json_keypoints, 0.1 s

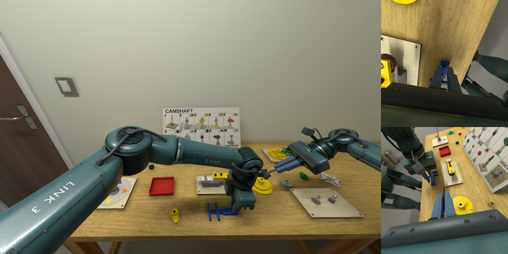R 460 -330 964, -1 82 -58, 100 0 -1, 4. L 389 -161 859, 0 0 -100, -100 0 0, 14. Base. Camera 121 -1 1312, 89 -1 -46, -1 -100 0
{"right": {"points": [460.9, -428.1, 1033.4, 448.0, -329.9, 964.4, 472.4, -329.9, 964.3]}, "left": {"points": [388.2, -161.6, 978.9, 371.6, -161.4, 858.8, 405.6, -161.2, 858.9]}, "base": [0.0, 0.0, 0.000]}

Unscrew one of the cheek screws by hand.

{"right": {"points": [460.9, -428.1, 1033.4, 450.0, -329.9, 964.4, 470.4, -329.9, 964.3]}, "left": {"points": [389.1, -161.7, 981.9, 372.5, -161.5, 861.9, 406.4, -161.3, 862.0]}, "base": [-0.2, 0.0, 0.000]}
